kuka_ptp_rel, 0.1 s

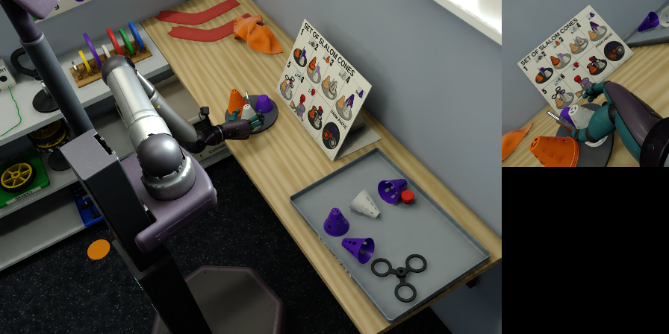R joints -78 84 -24 110 68 -56 100, 477 251 75, 79 54 -31, 57 -82 0, 69, tips 15 5 124, 24 89 125, 7 89 125, -10 41 66, -21 39 59. Torso joints 782. Base. Camera -191 -992 1434, 29 58 -76, 79 -60 -16

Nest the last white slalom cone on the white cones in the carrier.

PTP_REL {A1 -0.29, A2 -0.99, A3 -0.10, A4 1.47, A5 -0.44, A6 -0.19, A7 0.50}
GRIP(72.1)
